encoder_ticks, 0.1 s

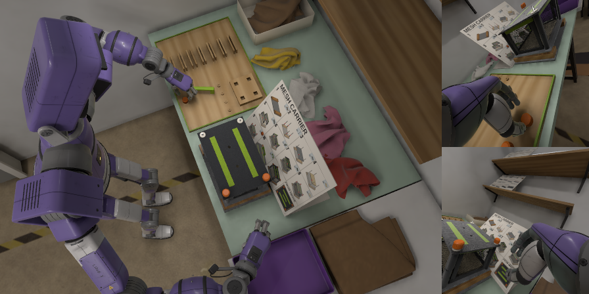R joints 43 52 -25 76 120 -58 -62, 516 -260 235, 14 53 -84, 60 63 50, 34, tips 15 23 124, 24 71 125, 6 71 125, -10 40 66. L joints -25 57 6 113 56 -31 -11, 291 346 61, 0 0 -100, -92 40 0, 36, tips 15 -21 125, 24 -72 126, 7 -72 125, -10 -40 66. Torso joints 504. Base. Camera 454 -413 1414, -2 35 -94, 100 -8 -5
2535,2640,1769,2917,3419,1383,1342,34,15,23,124,24,71,125,6,71,125,-10,40,66,1760,2696,2120,3333,2688,1690,1921,36,15,-21,125,24,-72,126,7,-72,125,-10,-40,66,504,0,0,2048

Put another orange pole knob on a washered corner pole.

2535,2640,1769,2917,3419,1383,1342,34,15,22,124,24,71,125,6,71,125,-10,40,66,1777,2687,2096,3315,2684,1699,1912,36,15,-22,125,24,-72,126,7,-72,125,-10,-40,66,504,0,0,2048
